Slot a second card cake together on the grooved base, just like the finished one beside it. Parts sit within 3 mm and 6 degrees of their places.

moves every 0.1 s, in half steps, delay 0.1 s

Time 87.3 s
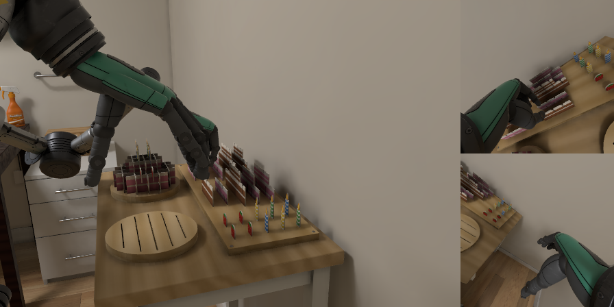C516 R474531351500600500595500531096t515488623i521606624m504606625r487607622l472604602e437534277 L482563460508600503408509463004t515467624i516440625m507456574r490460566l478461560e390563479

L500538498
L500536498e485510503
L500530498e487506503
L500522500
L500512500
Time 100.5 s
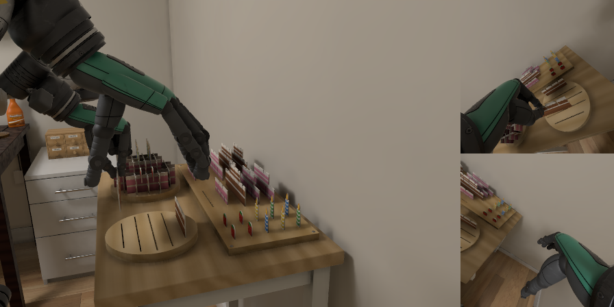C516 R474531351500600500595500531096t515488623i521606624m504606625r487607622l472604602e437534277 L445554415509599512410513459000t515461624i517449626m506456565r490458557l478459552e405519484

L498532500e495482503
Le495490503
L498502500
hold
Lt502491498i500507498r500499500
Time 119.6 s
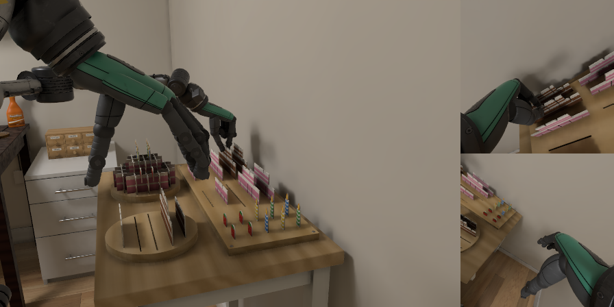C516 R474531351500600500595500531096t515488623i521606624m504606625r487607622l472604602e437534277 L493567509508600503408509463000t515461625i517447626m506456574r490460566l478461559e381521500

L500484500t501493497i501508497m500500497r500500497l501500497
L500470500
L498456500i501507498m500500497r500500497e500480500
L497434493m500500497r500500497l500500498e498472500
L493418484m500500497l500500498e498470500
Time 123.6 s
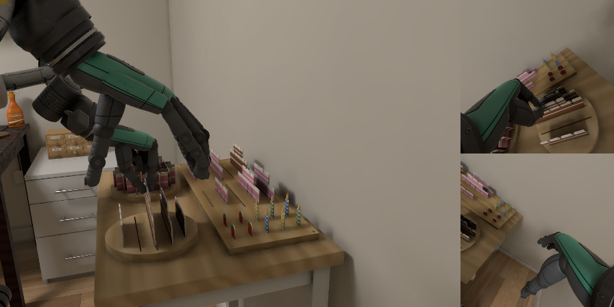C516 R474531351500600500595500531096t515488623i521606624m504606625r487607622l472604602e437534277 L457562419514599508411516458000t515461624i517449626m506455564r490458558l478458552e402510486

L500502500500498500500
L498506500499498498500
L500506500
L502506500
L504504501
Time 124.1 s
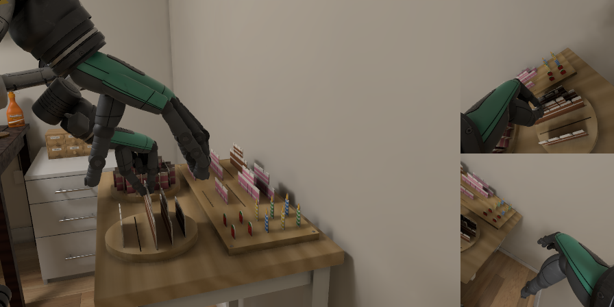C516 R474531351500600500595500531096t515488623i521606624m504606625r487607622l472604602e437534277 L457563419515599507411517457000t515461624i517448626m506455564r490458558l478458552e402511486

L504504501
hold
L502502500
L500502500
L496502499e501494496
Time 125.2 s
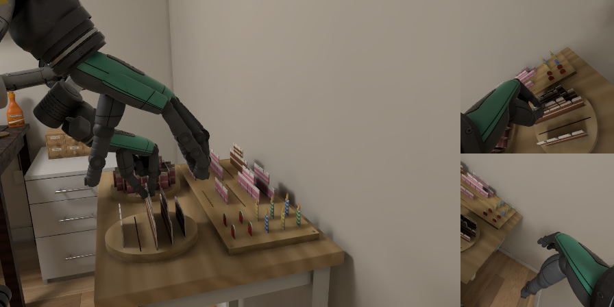C516 R474531351500600500595500531096t515488623i521606624m504606625r487607622l472604602e437534277 L458564419515599507411517457000t515461624i517448626m506455564r490458558l478458552e402511486

L502500492
L499502496499502498500
L498506501495502497500
L497510505492500498500
L498510508492500498500
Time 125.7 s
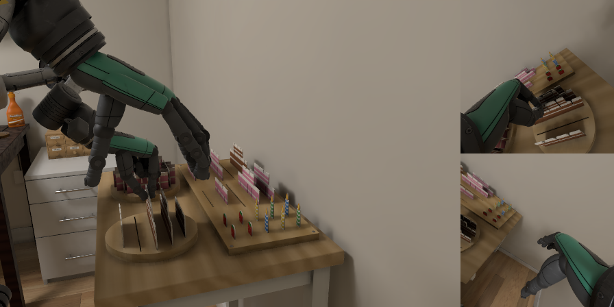C516 R474531351500600500595500531096t515488623i521606624m504606625r487607622l472604602e437534277 L458565418516599506411517457000t515461624i517448626m506455564r490458558l478458552e402512486

L499510506
L499510504498500500500
hold
hold
hold
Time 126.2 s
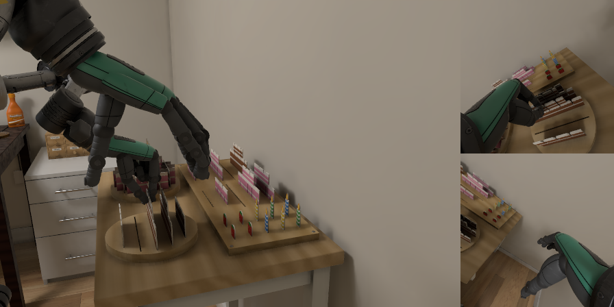C516 R474531351500600500595500531096t515488623i521606624m504606625r487607622l472604602e437534277 L458567419517598502411516456000t515461624i517448626m506455564r490458558l478458552e400514488

Lt501497499i500503499
Lt500501500i500501500
L500502500500500500500i500499500
Lt500502500i500499500
Lt500502500i500497500
Lt500502500i499493501
Lt500505500i498488500m500501504r500501502l500501501
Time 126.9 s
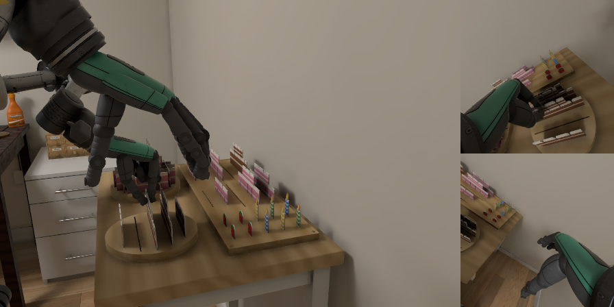C516 R474531351500600500595500531096t515488623i521606624m504606625r487607622l472604602e437534277 L458567419517599502411516456000t515464624i517449626m506455564r490458558l478458552e400514488

Lt500505500i498486499m500501506r500502504l501502505
Lt500503500i499494498m500500506r500502504
Lt500499500i500499500m500500502r500502504l500501503
L498488500m500500502r500501503l500500502
L498470500m500500502r500500502l500500502
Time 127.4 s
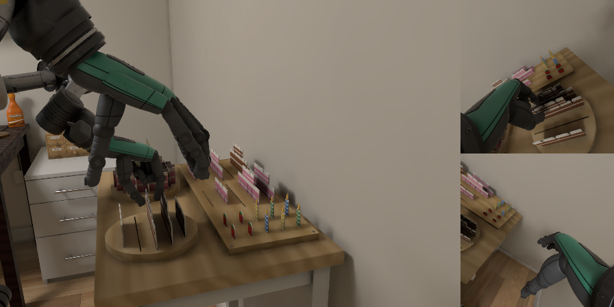C516 R474531351500600500595500531096t515488623i521606624m504606625r487607622l472604602e437534277 L458567419517599502411516456006t515468624i515438625m506456571r490461563l478461557e400514488

L503446507r500500502
L509426521m500500502l500500502e479466511
L520428546r500499502e461468524
L532446571500502502500r500499501e447482535
L540468592
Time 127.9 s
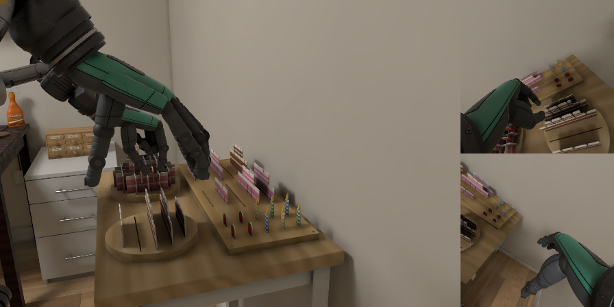C516 R474531351500600500595500531096t515488623i521606624m504606625r487607622l472604602e437534277 L460552425517599502411516457004t515467624i516439626m507456574r490460566l478461560e395508491

L544484599501502502500
L544494599501502502500
L546496599501502502500
L546498599501502502500
L544498599
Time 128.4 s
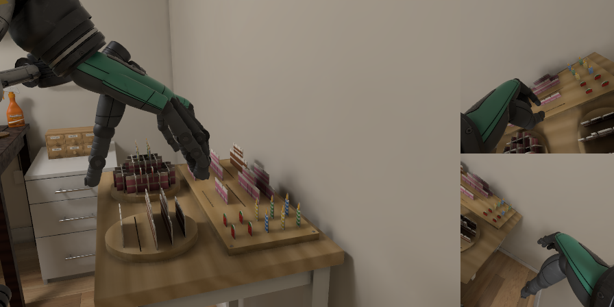C516 R474531351500600500595500531096t515488623i521606624m504606625r487607622l472604602e437534277 L472549451514599502410513459004t515467624i516439626m507456574r490460566l478461560e382510499

L545498597500500502500e482502508
L547498597500502502500e491502504
L547498597501502502500e498502501
L546498599e504506499
L546496599502502500500e514502495
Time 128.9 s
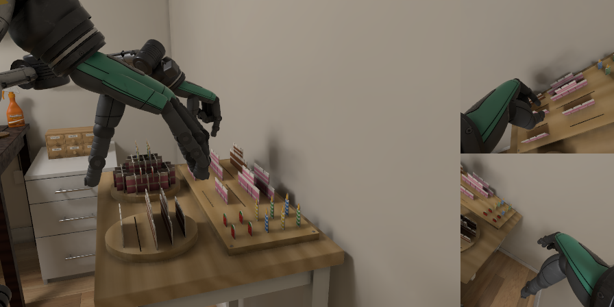C516 R474531351500600500595500531096t515488623i521606624m504606625r487607622l472604602e437534277 L484549478511599502409511460004t515467624i516439626m507456574r490460566l478461560e378512501

L546498599e520502492
L545506597501502502500e529506488
L545514595e534510486
L543528586e537510484
L534548572502500500500
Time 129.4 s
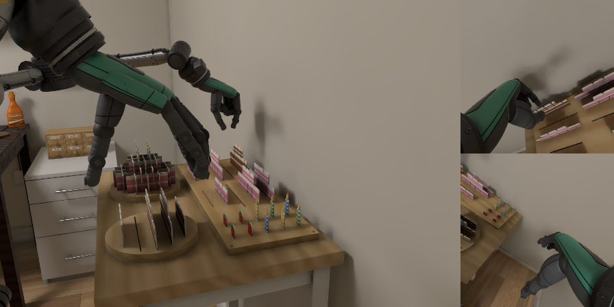C516 R474531351500600500595500531096t515488623i521606624m504606625r487607622l472604602e437534277 L496550504509600502408509462004t515467624i516439626m507456574r490460566l478461560e384513499

L523562549
L511564523
L503556505
L500542498500500500500
L501526496
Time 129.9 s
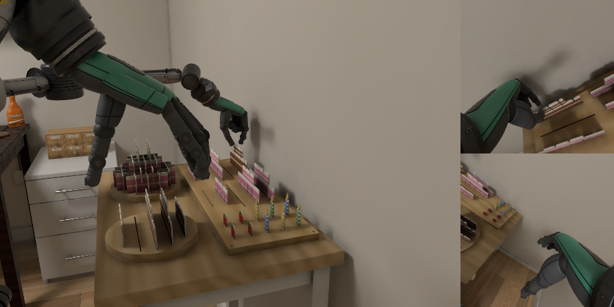C516 R474531351500600500595500531096t515488623i521606624m504606625r487607622l472604602e437534277 L500565513508600503408509462004t515467624i516439626m507456574r490460566l478461560e389518496

hold
hold
hold
Lt500498500i500503500
Lt500496500i500506500
Li501506500
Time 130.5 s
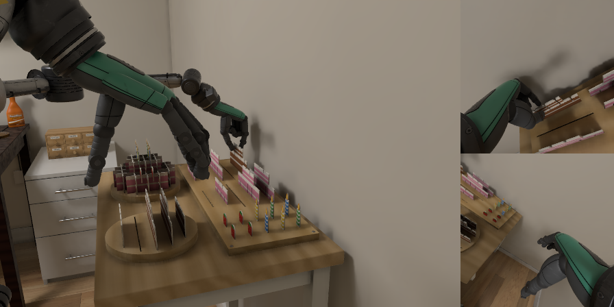C516 R474531351500600500595500531096t515488623i521606624m504606625r487607622l472604602e437534277 L501567512508600503408509462003t515466624i516441626m507456574r490460566l478461560e389520496

Lt500496501i501506500
Lt500496500i501506499
Lt500496500
Lt500498499
L498492500t501494498i501506498m500500499r500500499l501500499
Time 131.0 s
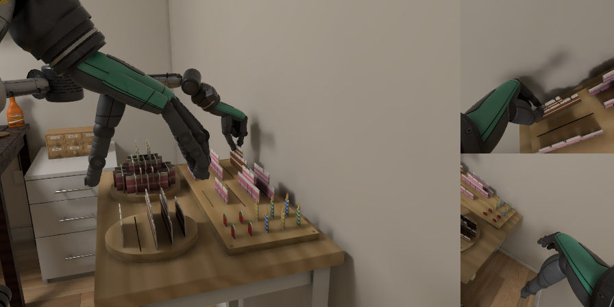C516 R474531351500600500595500531096t515488623i521606624m504606625r487607622l472604602e437534277 L501567512508600503408509462000t515462625i517448626m507456574r490460566l478461560e389520496

L498484500t501492497i501508497m500500497r500500497l501500497
L500468500
L499452496m500500497r500500497l501500497
L492430482m500500497r500500497l500500498e491470502
L480420464i501507498m500500497l500500498e482464508
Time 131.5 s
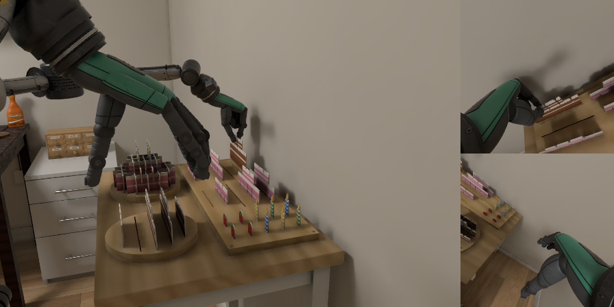C516 R474531351500600500595500531096t515488623i521606624m504606625r487607622l472604602e437534277 L500560512508600503408509462000t515461624i517448625m507456570r490460562l479460556e389518496

L466430436m500500497r500500497l500500498e470468513
L454454415502498500500
L451468404m500500497r500499498l500499498
L447478401
L447482401500500502500
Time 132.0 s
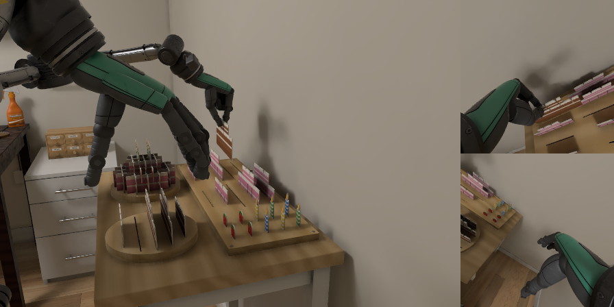C516 R474531351500600500595500531096t515488623i521606624m504606625r487607622l472604602e437534277 L490546492509599504408510461000t515461624i517448626m507456566r490460559l479460553e381511500

L448484399r500499499l500499499
L448484399501498502500e496484499
L448482399e501478496
L448482399
L446484399500500500500
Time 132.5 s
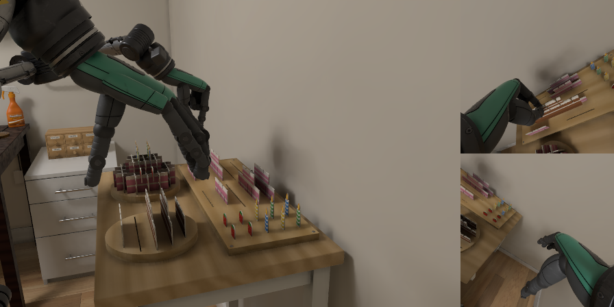C516 R474531351500600500595500531096t515488623i521606624m504606625r487607622l472604602e437534277 L477541466509599506409511460000t515461624i517448626m507456565r490458558l478459552e378508500

L446482397502498500500
L448482397
L448484397e537472472
L448486397500500502500e541464467
L448488397
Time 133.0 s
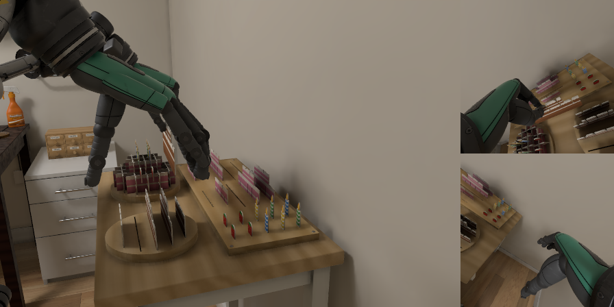C516 R474531351500600500595500531096t515488623i521606624m504606625r487607622l472604602e437534277 L463537440509599507409511459000t515461624i517448626m507456565r490458558l478459552e384502496

L449494402501498502500
L456510418
L466524434
L479536460
L488536481500500500500
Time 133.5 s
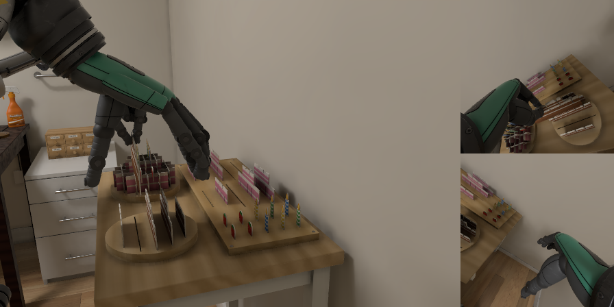C516 R474531351500600500595500531096t515488623i521606624m504606625r487607622l472604602e437534277 L452539418509599508410511459000t515461624i517448626m507456565r490458558l478459552e396496486

L495522495
hold
L500500500
hold
L500504500
L500526500500502500500e500504502
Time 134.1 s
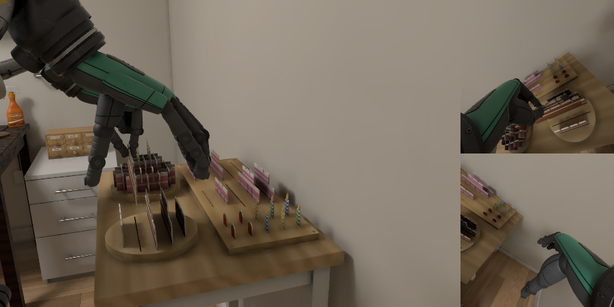C516 R474531351500600500595500531096t515488623i521606624m504606625r487607622l472604602e437534277 L451543417509599508410511458000t515461624i517448626m507456565r490458558l478459552e399498485

L499550498499502498500
L499566498499502498500
L496570499500502498500
L498560500500502498500
L499542498
